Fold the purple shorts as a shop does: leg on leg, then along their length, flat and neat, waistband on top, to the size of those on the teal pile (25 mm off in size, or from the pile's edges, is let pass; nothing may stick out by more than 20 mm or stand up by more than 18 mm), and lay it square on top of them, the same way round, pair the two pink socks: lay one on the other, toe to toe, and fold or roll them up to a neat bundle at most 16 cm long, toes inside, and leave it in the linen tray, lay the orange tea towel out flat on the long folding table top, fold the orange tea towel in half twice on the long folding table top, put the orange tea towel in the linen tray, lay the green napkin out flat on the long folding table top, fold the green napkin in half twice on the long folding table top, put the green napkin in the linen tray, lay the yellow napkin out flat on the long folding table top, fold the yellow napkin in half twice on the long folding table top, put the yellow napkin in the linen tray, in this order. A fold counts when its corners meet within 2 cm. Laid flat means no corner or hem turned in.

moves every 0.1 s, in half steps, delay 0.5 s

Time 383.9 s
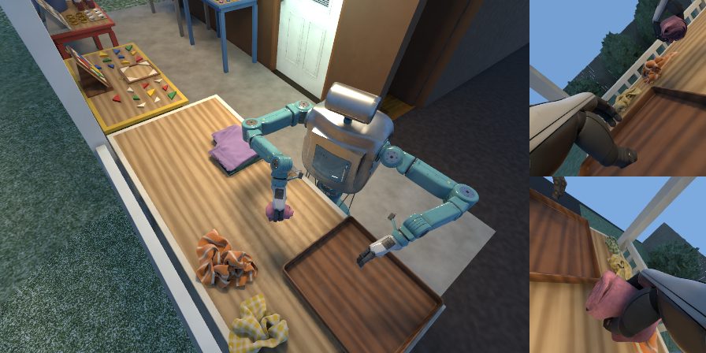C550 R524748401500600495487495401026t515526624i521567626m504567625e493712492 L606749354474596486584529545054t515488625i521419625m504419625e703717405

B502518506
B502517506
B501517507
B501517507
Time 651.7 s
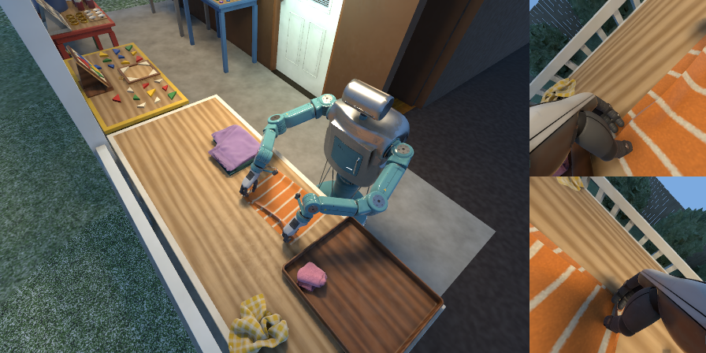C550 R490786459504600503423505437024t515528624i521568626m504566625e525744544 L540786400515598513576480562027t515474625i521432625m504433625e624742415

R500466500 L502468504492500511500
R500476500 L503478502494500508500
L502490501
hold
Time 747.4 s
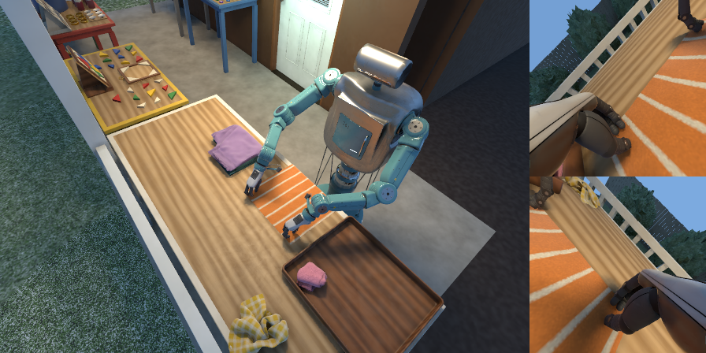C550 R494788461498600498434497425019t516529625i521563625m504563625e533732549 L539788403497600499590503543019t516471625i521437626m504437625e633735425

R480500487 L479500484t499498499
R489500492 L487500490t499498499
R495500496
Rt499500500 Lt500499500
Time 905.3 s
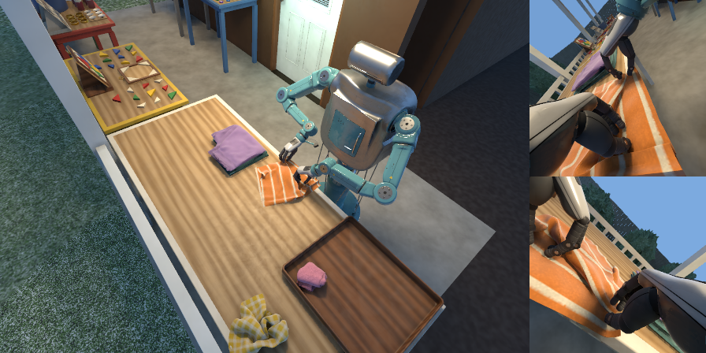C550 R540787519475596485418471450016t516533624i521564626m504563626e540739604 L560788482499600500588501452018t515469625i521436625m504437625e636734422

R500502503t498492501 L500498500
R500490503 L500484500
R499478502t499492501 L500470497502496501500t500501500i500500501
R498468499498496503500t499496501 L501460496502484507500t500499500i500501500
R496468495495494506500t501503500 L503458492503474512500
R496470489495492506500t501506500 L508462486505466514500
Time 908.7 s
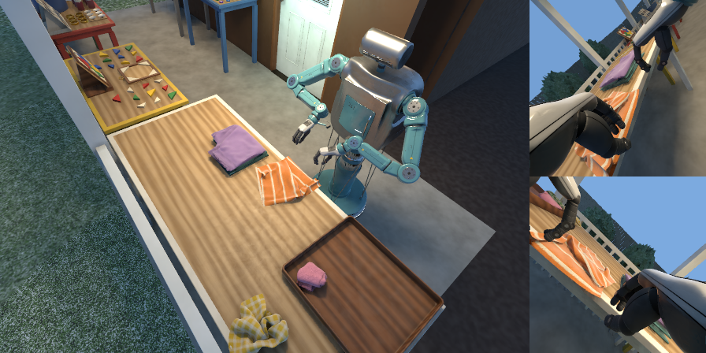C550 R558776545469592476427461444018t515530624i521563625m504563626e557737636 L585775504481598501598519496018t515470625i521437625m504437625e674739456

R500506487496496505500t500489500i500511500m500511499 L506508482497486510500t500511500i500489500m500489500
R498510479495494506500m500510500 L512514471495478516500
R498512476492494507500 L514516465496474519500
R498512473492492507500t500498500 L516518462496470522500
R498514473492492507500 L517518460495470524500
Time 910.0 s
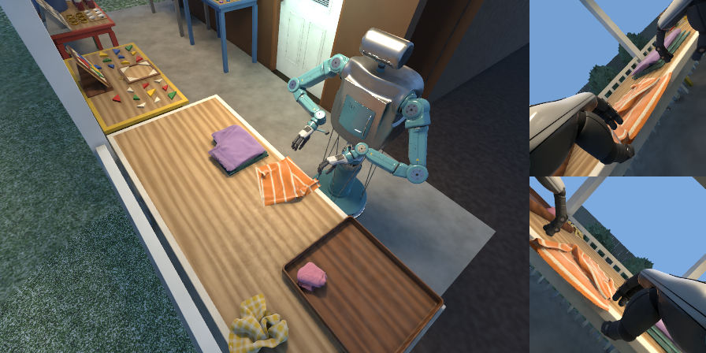C550 R557781535462586465438448441040t515519624i521574625m504574625e559741632 L590781490457589483584546529040t515481625i521426625m504426625e694748466

hold
hold
L498496499500508497500t500493500i500506500m500505500
L497492498501516496500t500488500i500512500m500511500
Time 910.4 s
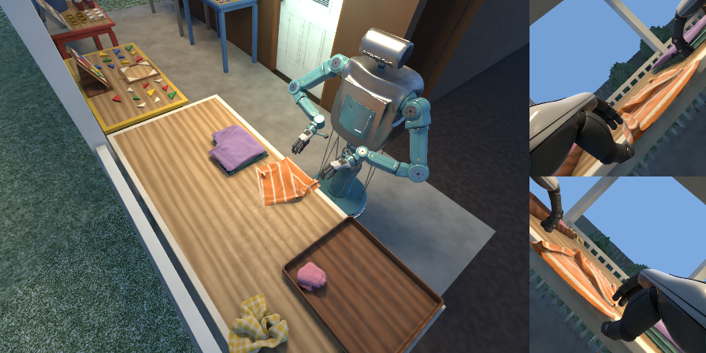C550 R556783531461583460442444441040t515519624i521574625m504574625e559742630 L591783484451583474573556539040t515481625i521426625m504426625e697750470

L496488495502526491500t500489500i500511500m500511500
L495488494501532488500t500493499i500504499m500502500
L495486494501536488500t500499500i500502500m500501500
L495488494502536487500t500497499i500504499m500502500
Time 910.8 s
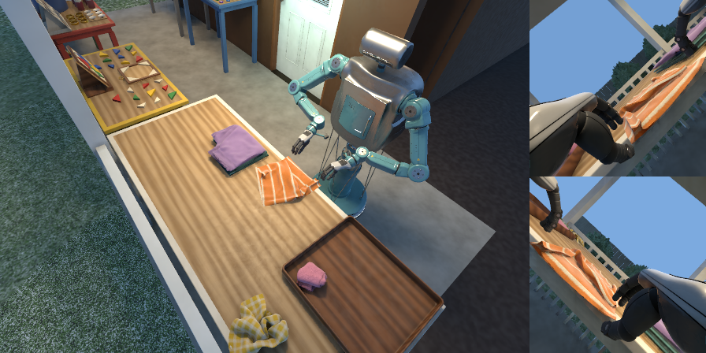C550 R557783531461583460442444441040t515519624i521574625m504574625e559742630 L591782484450583474574556537037t515479625i521427626m504427625e697749469

L493490492502536487500t501487496i499511497m500506498
L490492493502536487500t500501500i500501500m500501500
L490494493502536487500t500494498i500503499m500502499
L490494493504536488500t499506502i500494502m500499501
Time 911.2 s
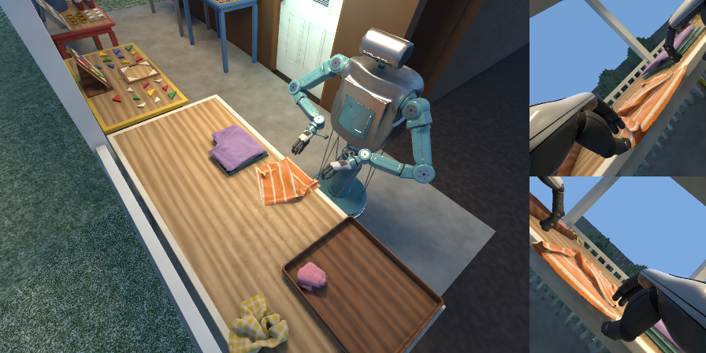C550 R557783531461583460442444441040t515519624i521574625m504574625e559742630 L590780483452587485584550521018t515469624i521437625m504435625e698741460

L492494491504536488500i500496501m500500501
L490496493501536488500
L489498494500536490500
L485500496500536490500
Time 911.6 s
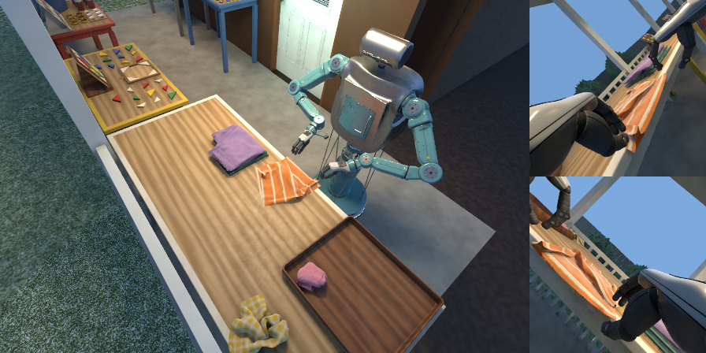C550 R557783531461583460442444441040t515519624i521574625m504574625e559742630 L589779482459591498591541498009t516464623i521442624m504438624e695730450

L482502497499536492500
L480504493498536493500
L482508491496536492500
L481508488496536492500e375398523
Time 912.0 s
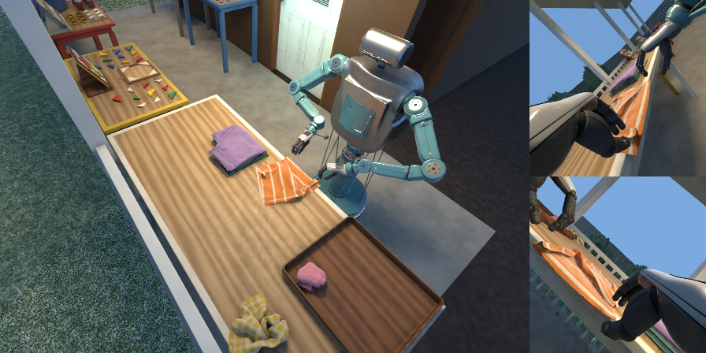C550 R557783531460583460442444441040t515519624i521574625m504574625e559742630 L587778481467594509590535474014t515468624i521438625m504438625e687716443

L482512491496534492500
L486518499496532492500e426478529
L488522503496520495500e462508517
L495526504
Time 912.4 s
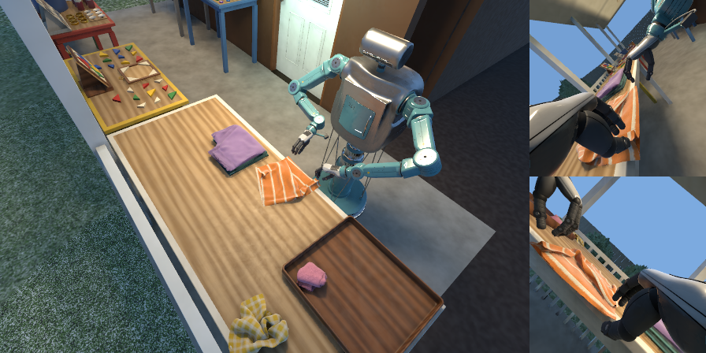C550 R557783531460583460442444441040t515519624i521574625m504574625e559742630 L583779481474595515582530451015t515468624i521438625m504438625e665694440

L498516503
L499506502500500500500
hold
hold
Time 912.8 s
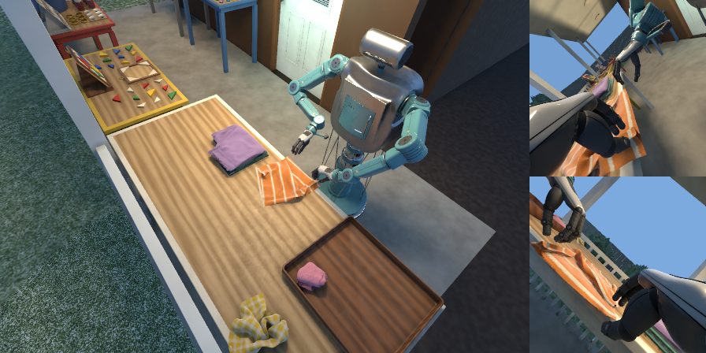C550 R556783531461583460442444441040t515519624i521574625m504574625e559742630 L580782480482597517571525434015t515468624i521438625m504438625e649688445

hold
hold
hold
hold
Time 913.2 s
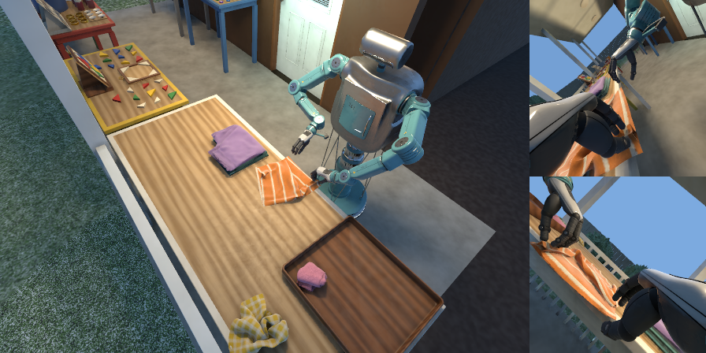C550 R557783531461583460442444441040t515519624i521574625m504574625e559742630 L580784480482597517571525434015t515468624i521438625m504438625e648690445

hold
L501508498e505512496
L501516498
L504522498
L503518500500502500500e506522499
L501512498
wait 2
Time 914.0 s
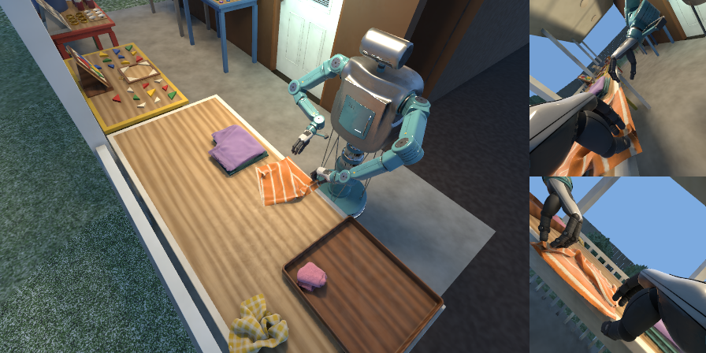C550 R557783531461583460442444441040t515519624i521574625m504574625e559743630 L580786480482597517571525434015t515468624i521438625m504438625e649692445

hold
hold
Lt500495500i500505500m500505500
hold
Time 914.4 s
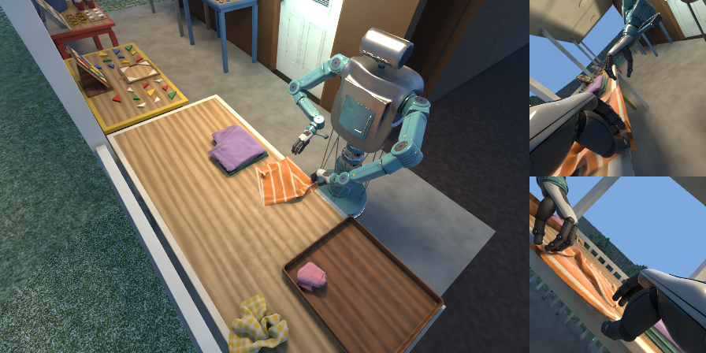C550 R557783531461583460442444441040t515519624i521574625m504574625e559742630 L580788480482597517570525433015t515468624i521438625m504438625e650695445

Lt500495500i500505500m500505500
Lt500496500i500505500m500506500
Lt500496500i500505500m500506500
Lt500495500i500506500m500506500
Lt500495500i500506499m500507499
Lt501493499i500507498m500507499
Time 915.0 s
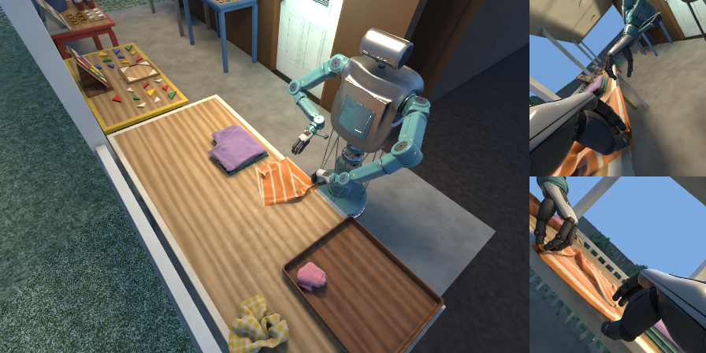C550 R557783531461583460442444441040t515519624i521574625m504574625e559742630 L580788480482597517570525433006t515463624i521443625m504442626e650695445

Lt501494499i500504499m500502499
L501504498t502486495i499510497m501505497
Lt503475490i498517493m501509495
Lt504467485i497522490m501512494
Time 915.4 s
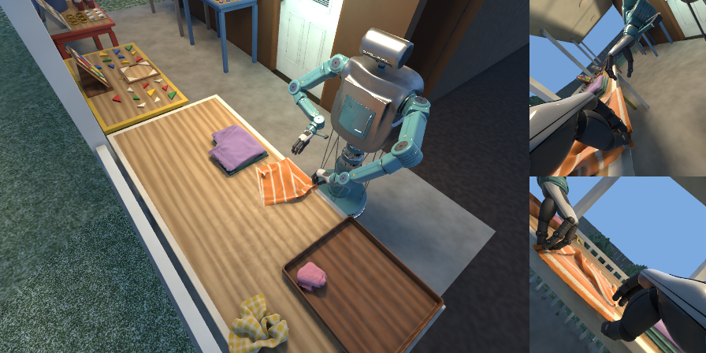C550 R557783531461583460442444441040t515519624i521574625m504574625e559742630 L580788480482597517570525433000t514462625i521447626m504448626e650694445

Lt504468485
Li499521490
hold
L500502500
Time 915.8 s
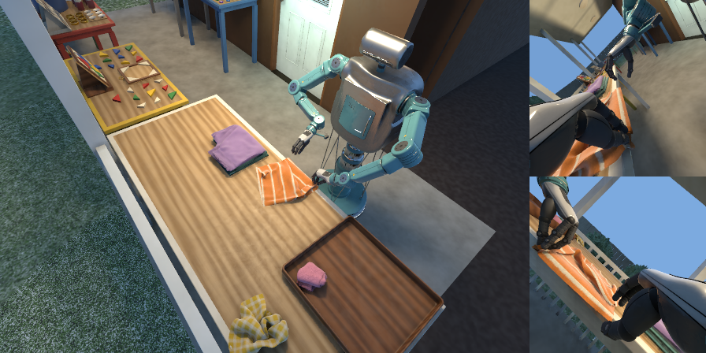C550 R557783531461583460442444441040t515519624i521574625m504574625e559742630 L580788480482597517570525433000t515461625i521449626m504449626e650694445

L497500500t505468485
hold
L500498500
L498500499
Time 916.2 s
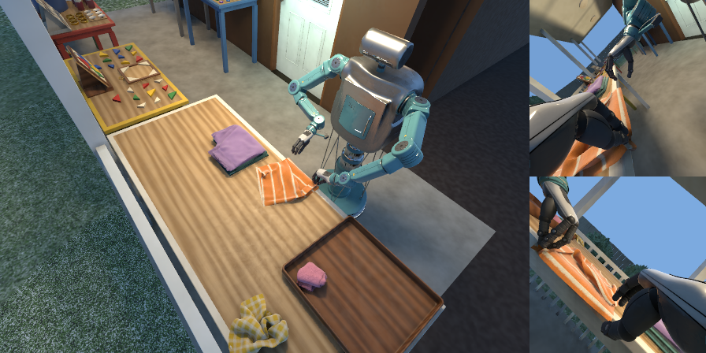C550 R557783531461583460442444441040t515519624i521574625m504574625e559742630 L581788480482597517570525433000t513460625i521451625m505449626e650694445

hold
L500500500i499511494
L500500500
hold
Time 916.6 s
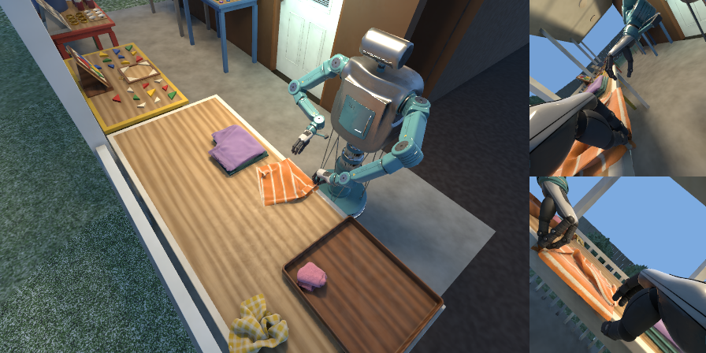C550 R557783531461583460442444441040t515519624i521574625m504574625e559742630 L580788480482597517570525433000t512460625i521452625m504449626e650694445

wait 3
L501496498
L500492497
L501488496e509494494
L502486497
L505488496
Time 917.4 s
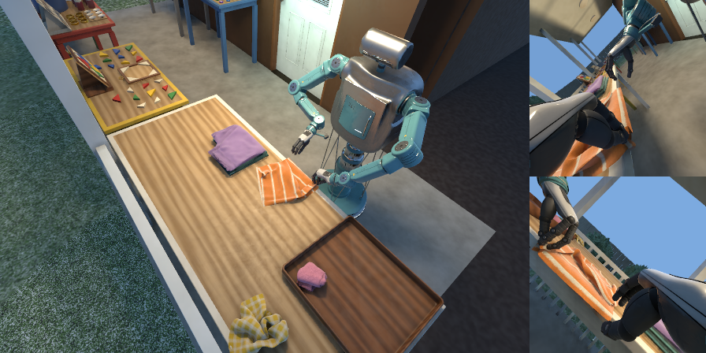C550 R557783531461583460442444441040t515519624i521574625m504574625e559742630 L580788480482597517570525433000t512459625i520459622m504448626e650694445

L504488495
L502492497
hold
Le506506499
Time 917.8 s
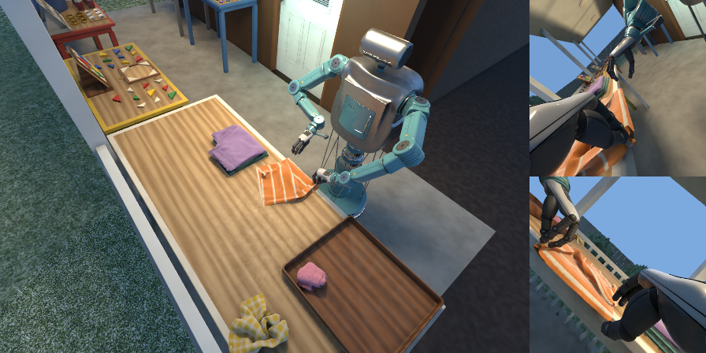C550 R557783531461583460442444441040t515519624i521574625m504574625e559743630 L581786479482597517570525433000t512459625i520459622m504448627e651693444

hold
hold
hold
hold
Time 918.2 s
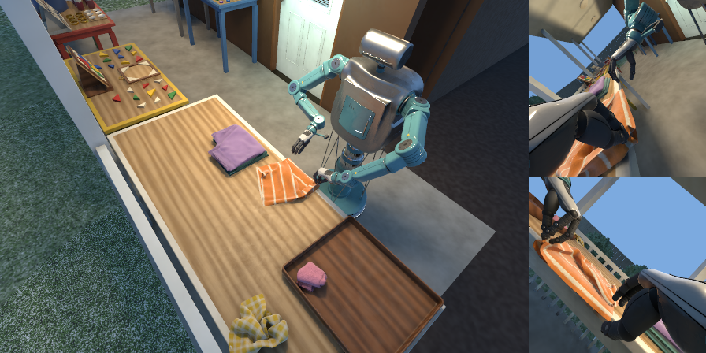C550 R557783531461583460442444441040t515519624i521574625m504574625e559743630 L581784478482597517570525433000t512459625i520459622m504448627e652691444

L504498495
L509498492
L514500485
L516500479e522504491
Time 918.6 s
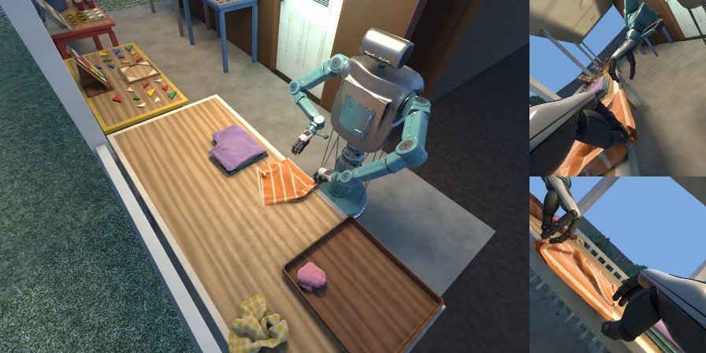C550 R557783531461583460442444441040t515519624i521574625m504574625e559742630 L581784478482597517570525433000t512459625i520459622m504448627e653692443

L517500478
L518500479
L516500479e522504494
L514500478
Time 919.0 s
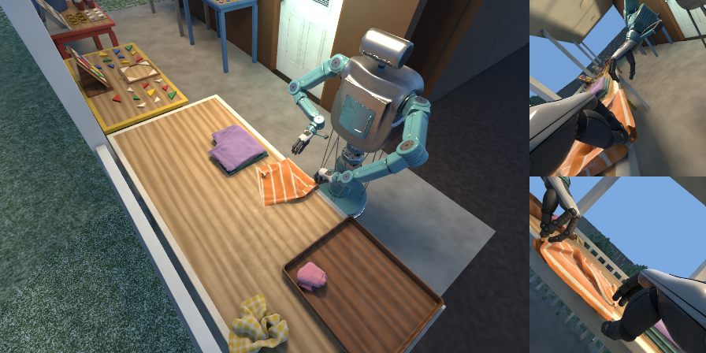C550 R557783531461583460442444441040t515519624i521574625m504574625e559742630 L583784477482597517570525433000t512459625i520459622m504448627e654692443

L513500482
L510500487
Le510504497
hold
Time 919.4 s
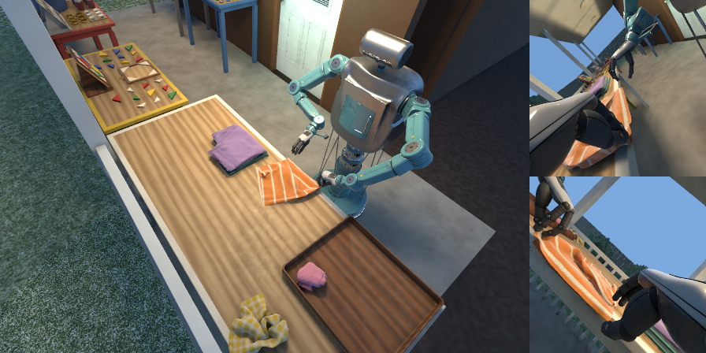C550 R556783531461583460442444441040t515519624i521574625m504574625e559742630 L586784472482597517570525433000t512458625i520459622m504448627e659692441

hold
hold
R502510497494502505500
R506522495488502513500
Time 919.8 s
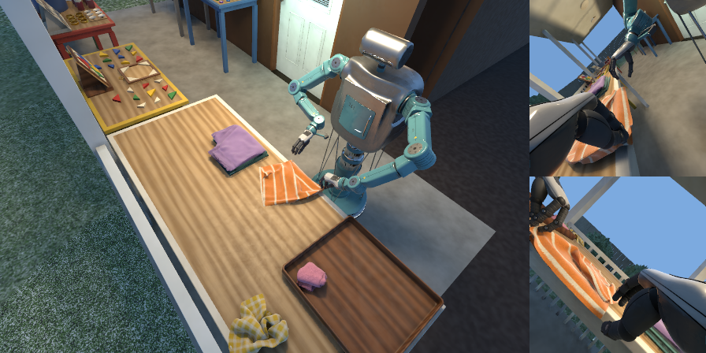C550 R557783531461583460442444441040t515519624i521574625m504574625e559742630 L588784469482597517570525433000t512458625i520459622m504448627e661693440

R509532492482504521500
R507536490476504525500
R508534489474504525500
R506528489474504525500
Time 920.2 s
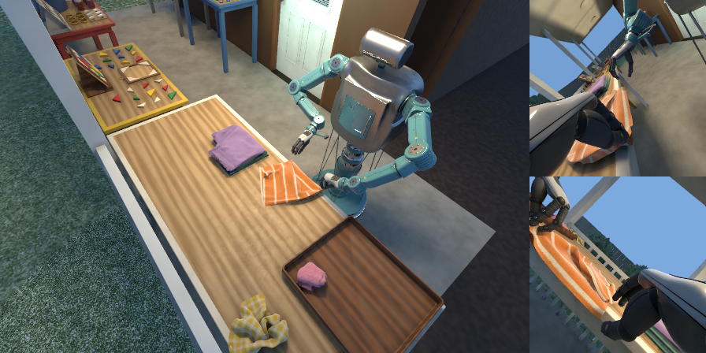C550 R557783530459582459443442442040t515519624i521574625m504574625e560743630 L588784469482597517570525433000t512458625i520459622m504448627e662693440

R498520486480504520500
R490514483488502513500
R486508482494500508500
R484504485498500503500
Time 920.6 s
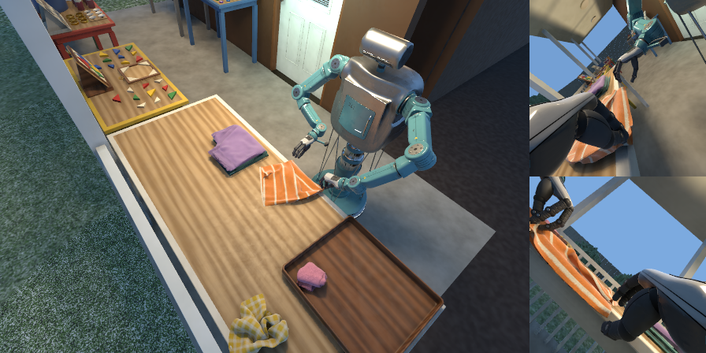C550 R558790528446566449452425454040t515519624i521574625m504574625e567750627 L588784469482597517570525433000t512458625i520459622m504448627e662693440

R489500492
R495500496
hold
R500500500
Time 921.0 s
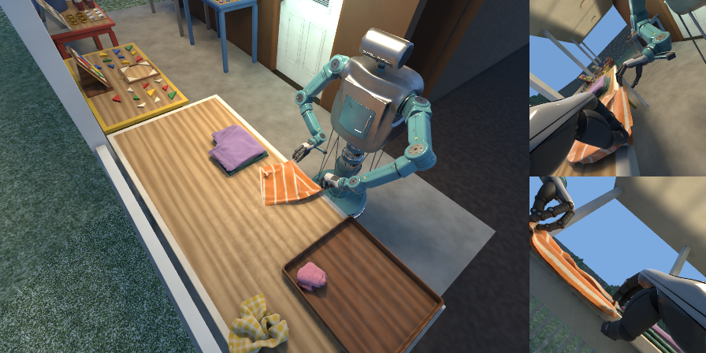C550 R556792524438554443460416463040t515519624i521574625m504574625e571754621 L588784469482597517570525433000t512458625i520459622m504448627e662693440

hold
R504500495e496500492
R509500484
R512498477
R510496477
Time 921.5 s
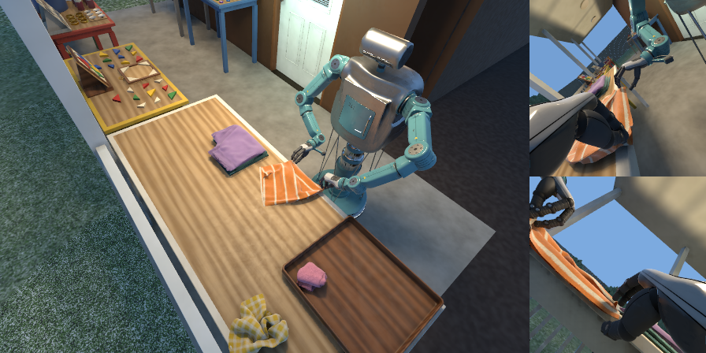C550 R555793523438554443460416463040t515519624i521574625m504574625e571754620 L588784469482597517570525433000t512458625i520459622m504448627e662693440

R504496481
R495496484
R492496487
hold
hold
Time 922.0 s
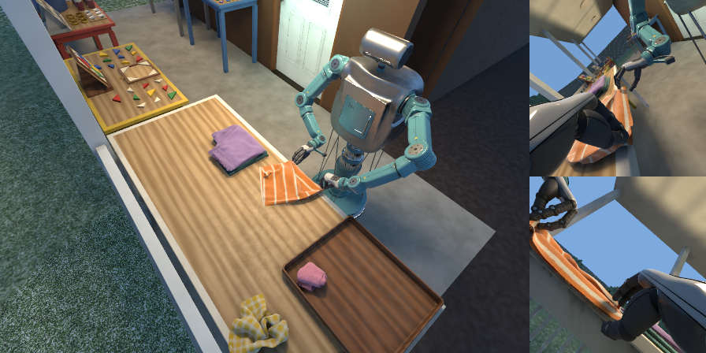C550 R556792520438554443460416463040t515519624i521574625m504574625e571755617 L588784469482597517570525433000t512458625i520459622m504448627e662693440

R500500500
hold
Rt500503500i500498500m500497500
Rt500505500i500496500m500495500
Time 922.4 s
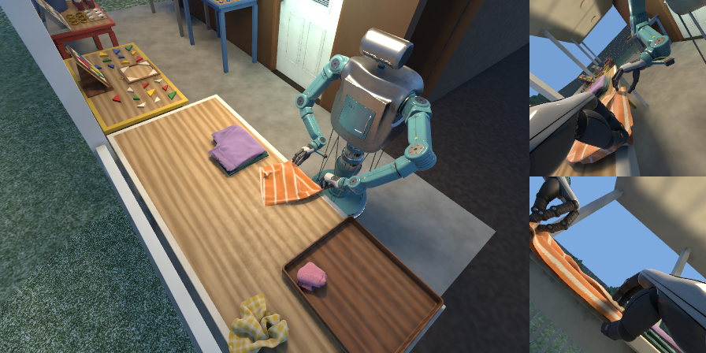C550 R556792517438554443460416463040t515519624i521574625m504574625e571755615 L588784469482597517570525433000t512458625i520459622m504448627e662693440

Rt500505500m500495500
Rt500505500i500496500m500495500
Rt500504500i500496500m500495500
Rt500504500m500495500
Rt500504500i500496500m500495500
Rt500504500i500496500m500495500
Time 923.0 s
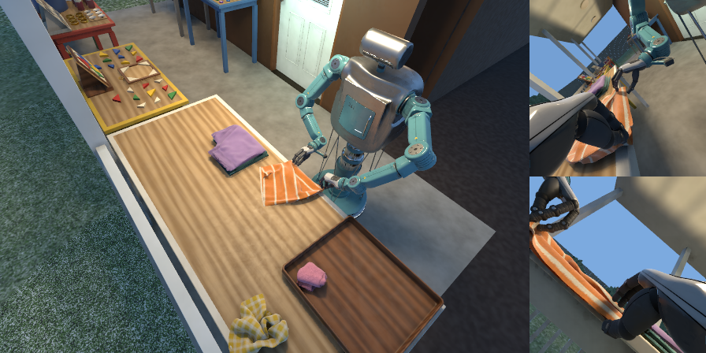C550 R556792517438554443460416463032t515523624i521571625m504570625e571755615 L588784469482597517570525433000t512458625i520459622m504448627e662693440

Rt500504500m500495500
Rt500504500i500496500m500495500
Rt500504500i500496500m500495500
R500498500t500505500i500496500m500494500
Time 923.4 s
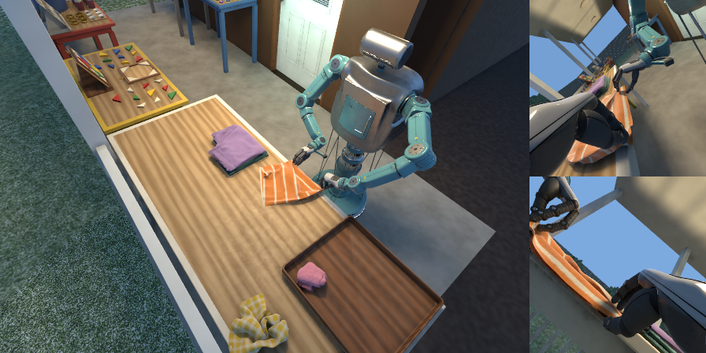C550 R556792517438554443460416463023t515528624i521566625m504564625e571755615 L588784469482597517570525433000t512458625i520459622m504448627e662693440

Rt500505500i500496500m500494500
R500498500t500505500i500496500m500494500
R500498500t500505500i500496500m500494500
Rt500505500i500496500m500494499
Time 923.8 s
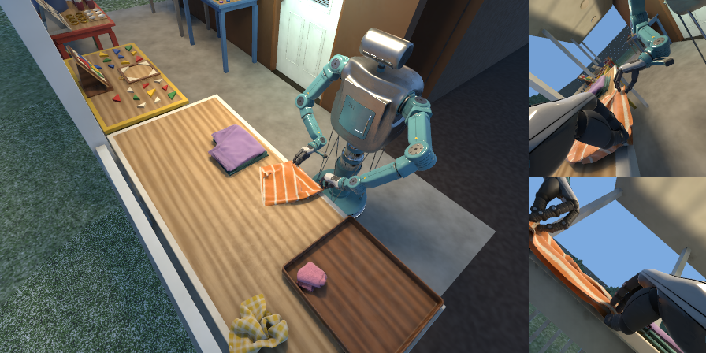C550 R556792517438554443460416463013t515532624i521561625m504558626e571755615 L588784469482597517570525433000t512458625i520459622m504448627e662693440

R500498500t500505500i500495500
Rt500506500i500495500
R500498500t499507499i500495499
R500498500t499507499i500494499
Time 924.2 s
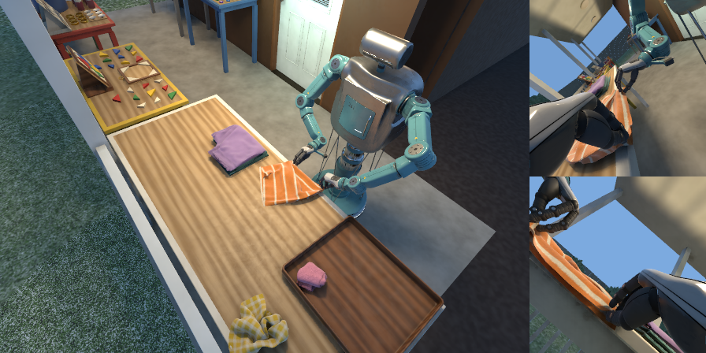C550 R556791517438554443460416463001t516538625i521557625m504551626e571755615 L588784469482597517570525433000t512458625i520459622m504448627e662693440

R500498500t499503499i500494499
Rt500504498i500498499
Rt500506498i499498499m501496499
Rt500507498
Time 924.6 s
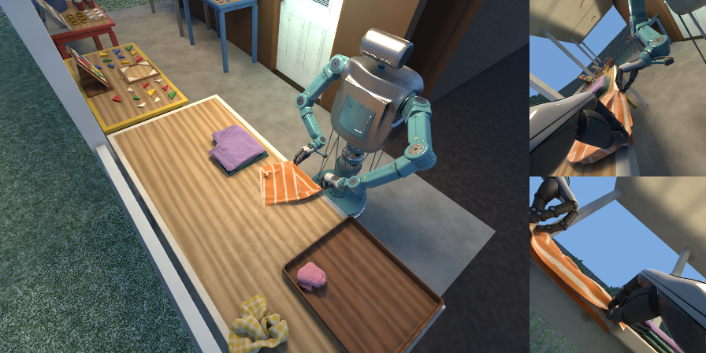C550 R556791517438554443460416463000t516541626i521553626m503549626e571755615 L588784469482597517570525433000t512458625i520459622m504448627e662693440

hold
hold
Rm500497498
hold
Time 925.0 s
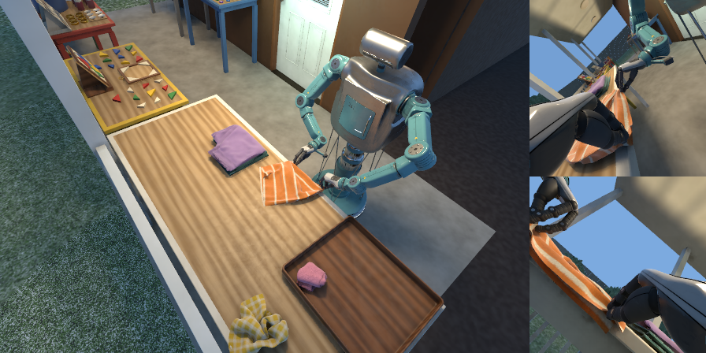C550 R556790517438554443460416463000t515540626i521551626m504548626e571755615 L588784469482597517570525433000t512458625i520459622m504448627e662693440

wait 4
R500494500t500505499i500499500m501499499
R500490500t500499499i500504500m500505499
R497484498500502500500t500492499i500513501m500512499
R496484495t499489499i500512500m500513499
R495484494501500498500m500510500
R495486494504500498500i500503499
R490486493508500493500
R487486490511500488500
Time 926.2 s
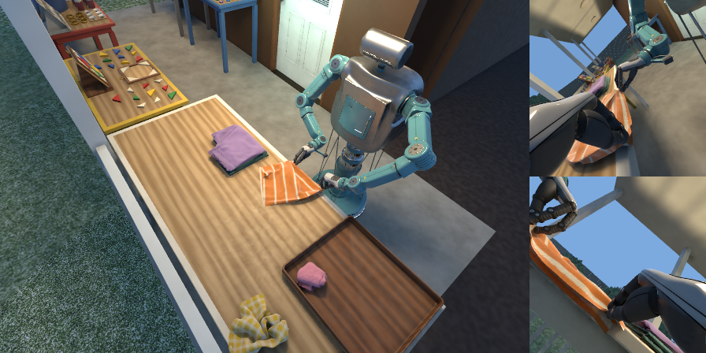C550 R556789517438554443460416463000t516541625i521553626m504552626e571754615 L588784469482597517570525433000t512458625i520459622m504448627e662693440

R486486489514500485500
R488490486514500485500e480486493
R488492486510500487500
R487496488507500490500
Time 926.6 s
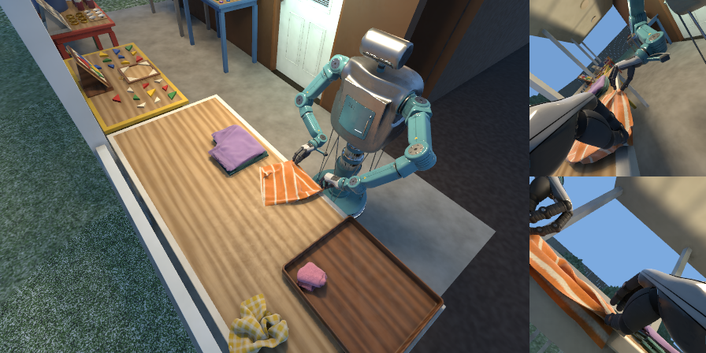C550 R555786515438556444459417462018t515531624i521563625m504563625e569754616 L588784469482597517570525433000t512458625i520459622m504448627e662693440

R486500489
R486502489
R490504490
R493504492
